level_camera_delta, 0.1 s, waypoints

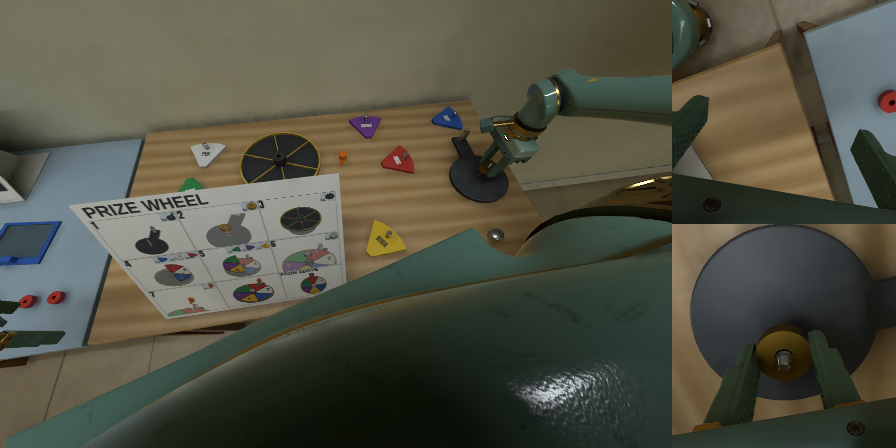R 430 507 420, 0 100 -1, -13 1 99, 38. L -549 442 16, 0 100 0, -91 0 41, 110. Base. Camera 569, 0 90 43, 100 0 0

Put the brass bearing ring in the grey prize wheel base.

R500527501500499500489 L500500500500500500500 B500500500
